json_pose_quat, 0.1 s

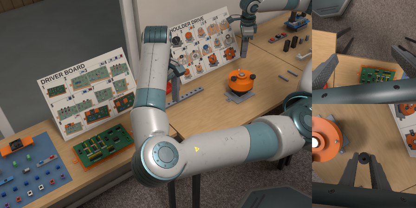R 511 -347 162, 2 -2 -100, 55 -84 3, 26. L 447 364 358, 0 0 -100, 0 100 0, 128. Base. Camera -48 922 1046, 51 -55 -66, -77 -63 -8
{"right": {"position": [0.511, -0.347, 0.162], "rotation": [0.012, 0.958, 0.286, 0.005], "gripper": 0.026}, "left": {"position": [0.447, 0.364, 0.358], "rotation": [0.001, 0.000, -1.000, -0.001], "gripper": 0.128}, "base": [0.000, 0.000, 0.000]}

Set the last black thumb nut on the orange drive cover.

{"right": {"position": [0.490, -0.283, 0.157], "rotation": [0.005, 0.908, 0.419, 0.001], "gripper": 0.000}, "left": {"rotation": [0.001, 0.001, -1.000, 0.000]}}
